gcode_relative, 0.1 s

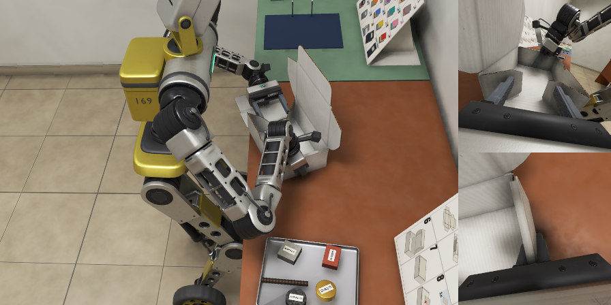R 355 -51 19, 32 14 -94, 39 -92 0, 9. L 268 157 58, 39 -91 -14, -92 -39 0, 80. Base. Camera 298 -1066 1221, -11 67 -74, 99 8 -7

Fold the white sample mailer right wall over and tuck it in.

T1 G91 G1 X0.0 Y0.0 Z0.0 A0.0 B0.0 C0.0 S6.7
T2 G91 G1 X1.5 Y-3.2 Z0.0 A0.0 B0.0 C0.0 S97.1
